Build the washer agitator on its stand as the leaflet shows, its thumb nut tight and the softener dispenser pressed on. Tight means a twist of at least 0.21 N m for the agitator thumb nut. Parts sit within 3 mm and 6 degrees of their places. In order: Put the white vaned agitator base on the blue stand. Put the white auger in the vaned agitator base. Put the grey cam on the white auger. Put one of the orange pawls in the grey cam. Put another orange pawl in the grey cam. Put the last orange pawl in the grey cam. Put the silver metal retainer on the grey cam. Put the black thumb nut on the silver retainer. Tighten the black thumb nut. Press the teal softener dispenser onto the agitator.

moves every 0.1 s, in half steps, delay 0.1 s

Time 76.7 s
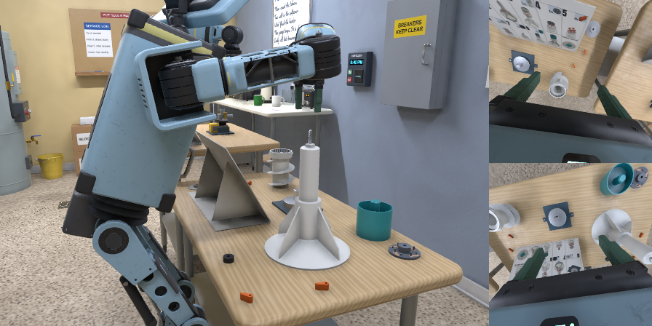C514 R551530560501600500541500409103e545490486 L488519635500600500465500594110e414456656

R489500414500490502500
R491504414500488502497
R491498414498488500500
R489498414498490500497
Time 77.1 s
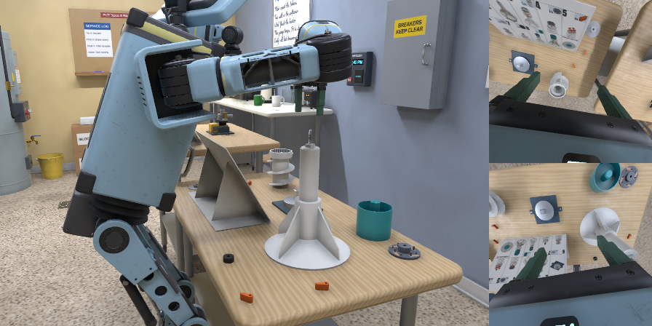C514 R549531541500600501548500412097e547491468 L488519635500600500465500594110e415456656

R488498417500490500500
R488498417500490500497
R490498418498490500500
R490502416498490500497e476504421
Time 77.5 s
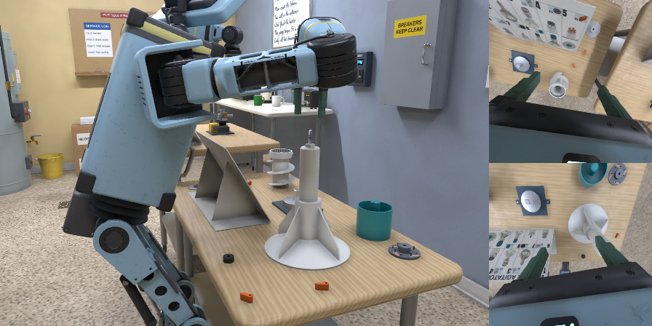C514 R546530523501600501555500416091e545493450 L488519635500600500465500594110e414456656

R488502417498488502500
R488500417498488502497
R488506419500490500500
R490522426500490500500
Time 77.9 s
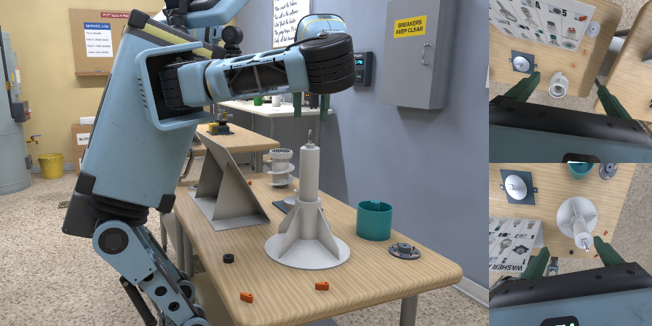C514 R544530505500600500562500421085e539495433 L488519635500600500465500594110e414457656

R494542452
R498558480e484520475
R499558494
R500546498
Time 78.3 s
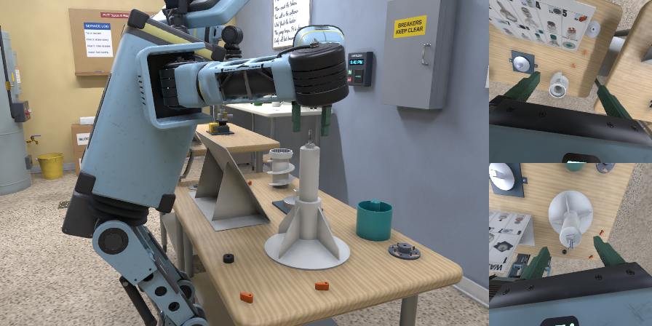C514 R542540496500600500564500424085e532500421 L488519635500600500465500594110e414456656

R500530500
R500518500
R502510500
hold
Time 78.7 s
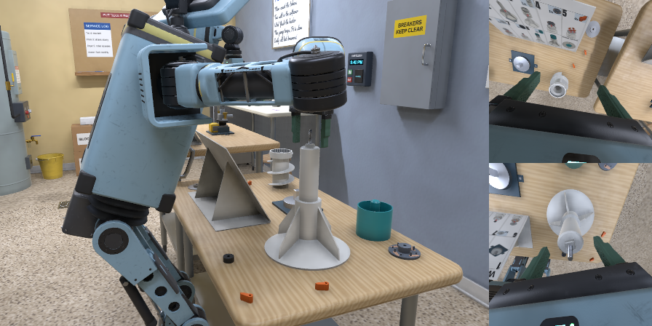C514 R542546496500600500564500424085e532503421 L488519635500600500465500594110e414456656

R500500500
hold
R500500500500500500503
R500504500500502500500
R500510500500504500491
R502520500500510500500
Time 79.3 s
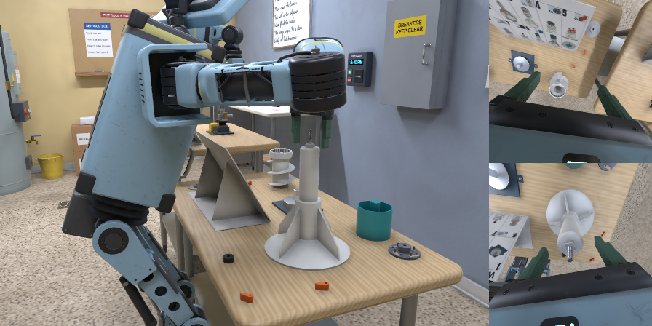C514 R543547496500600500564500423088e532503420 L488519635500600500465500594110e414456656

R502528502500514500483
R502532500500516500500
R500530500500514500500
R502522500500510500500
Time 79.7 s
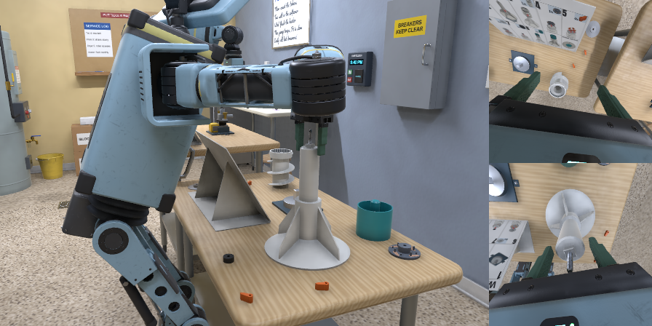C514 R543552496500600500557500418069e532505420 L488519635500600500465500594110e414456656

R502514500500506500500
R500508500500504500500
R500502500500502500503
hold
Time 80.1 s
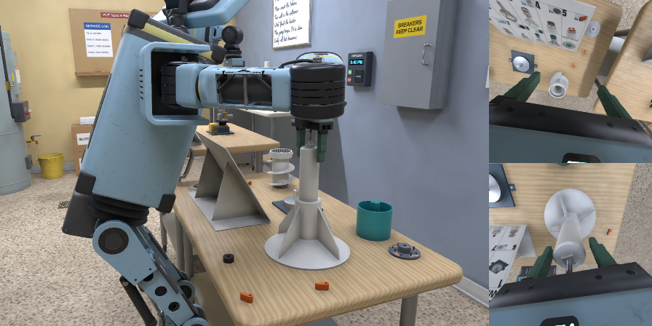C514 R543556496500600500552500414069e532507420 L488519635500600500465500594110e414456656

R500500502500500500460
R500500502500500500460
R500500500500500500460
R500500498500500500460
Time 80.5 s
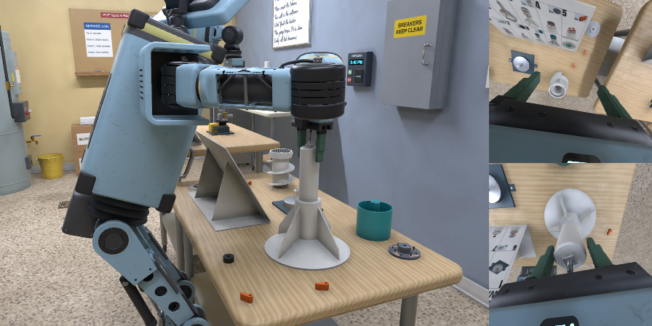C514 R543556496500600500552500414053e532507420 L488519635500600500465500594110e414456656

R500500500500500500490
R500500500500500500490
R500500500500500500490
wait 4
R500496500
R500490500
R498480500
R498470500
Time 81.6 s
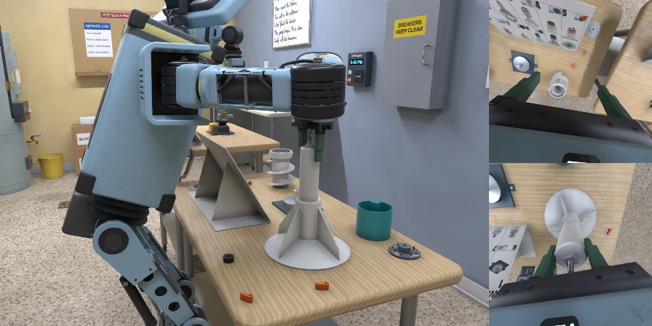C514 R543556496500600500552500414051e532507420 L488519635500600500465500594110e414456656

R498462500
R500452500e500476502
R502444502502502498500
R503444503
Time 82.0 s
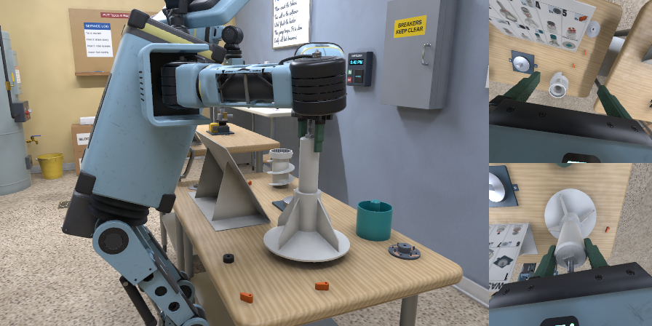C514 R543548496499600500552500414051e532503421 L488519635500600500465500594110e414456656

R501448512500502500500
R499450525500504500500
R498462539502506498500
R501476549502506498500
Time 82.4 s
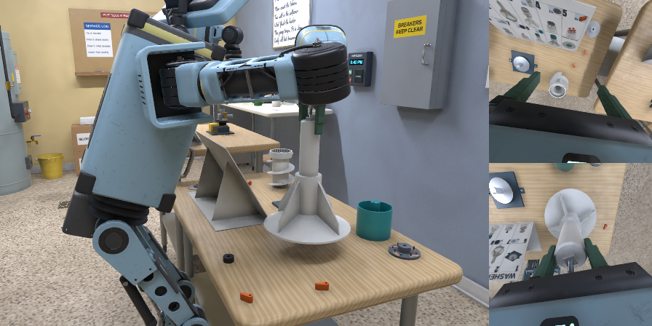C514 R543537499499600499550500413051e534499424 L488519635500600500465500594110e414456656

R501488549500506500500
R500494545500506500500e519488541
R500496537
R501496531500502500500
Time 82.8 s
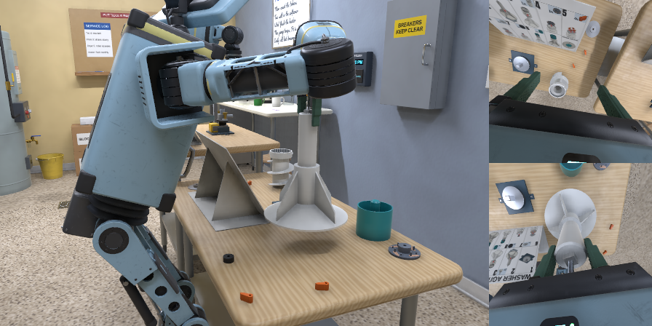C514 R543534509500600500545500411051e539497434 L488519635500600500465500594110e414456656

R500500520
R501496512500502500500
hold
hold
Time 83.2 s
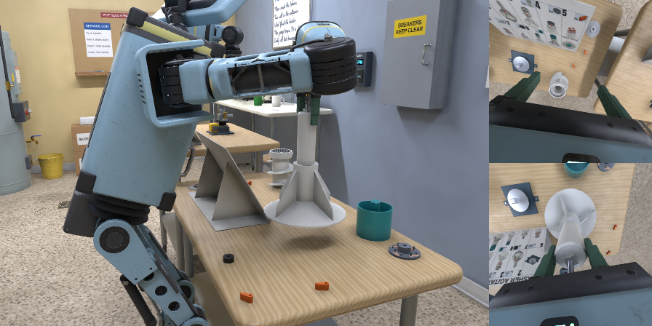C514 R543535514500600500544500410051e541496438 L488519635500600500465500594110e415455656

hold
hold
R499496504
R500494510
R502494516500502500500
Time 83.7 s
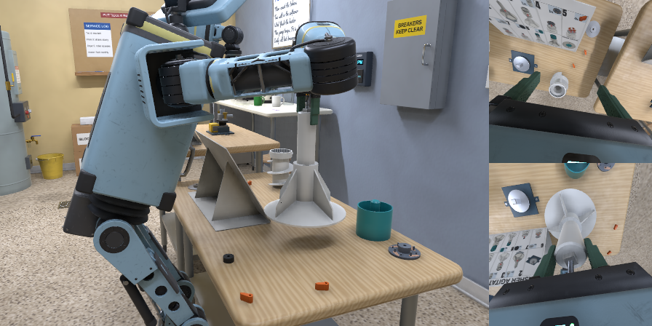C514 R543534515500600500544500410051e542496439 L488519635500600500465500594110e415455656

R503494524500504500500
R505496534500504500500
R507496541500504500500
R509496549500506500500
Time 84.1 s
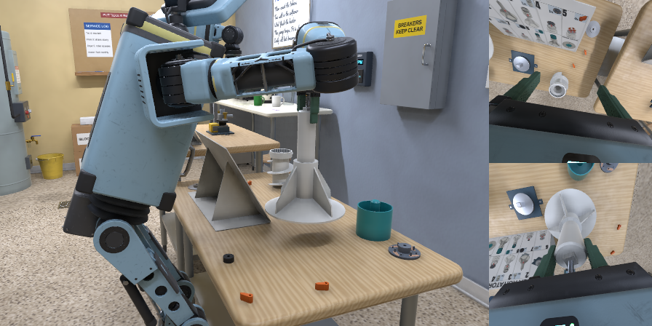C514 R545534520500600500541500409051e543496444 L488519635500600500465500594110e415455656

R509498557500506500500e514490552
R508498564500508500500
R508496566500508500500
R506496566502508500500
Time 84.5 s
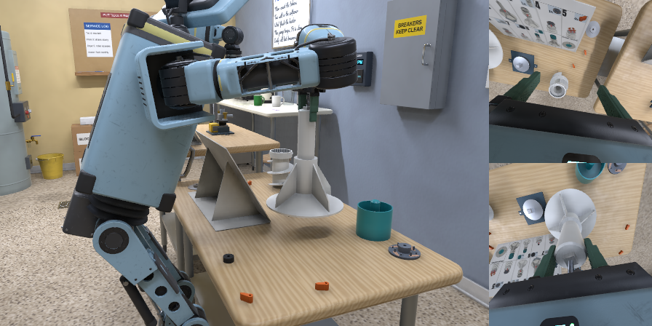C514 R547534533500600499536500407051e546494456 L488519635500600500465500594110e415456656

R504498567502508500500
R502496565500508500500
R502494563500508498500
R502494565500506498500
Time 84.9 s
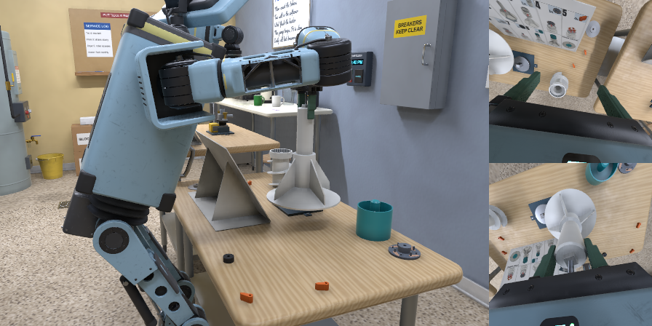C514 R548534547500600500531500405051e547494470 L488519635500600500465500594110e414456656

R503494567500506500500
R500496564500506500500
R500496557502506500500
R500496553502506500500
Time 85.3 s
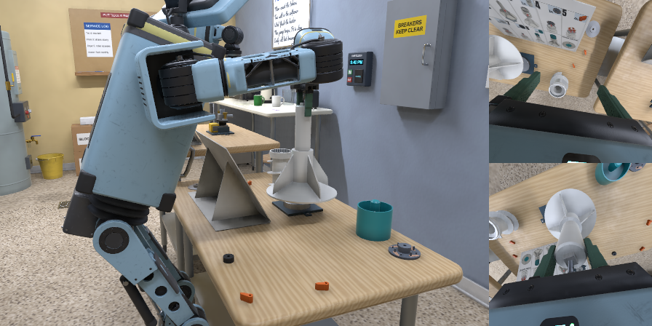C514 R548534562500600499526499403051e546493484 L488519635500600500465500594110e414456656

R498496548500506500500
R495498544500504500500
R497496542500504500500
R498494537500504500500
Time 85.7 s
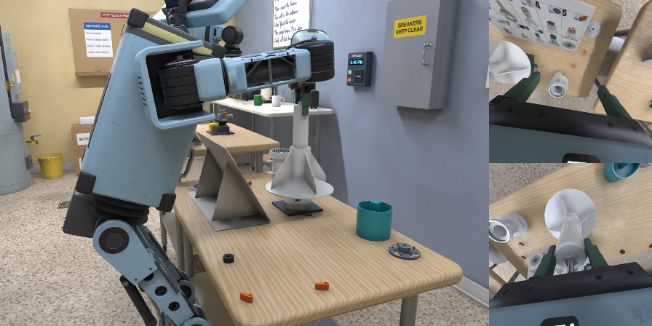C514 R548534572500600500522500402051e544492495 L488519635500600500465500594110e414456656

R501494531500504498500
R500498527500504498500
R498502521
R499506513
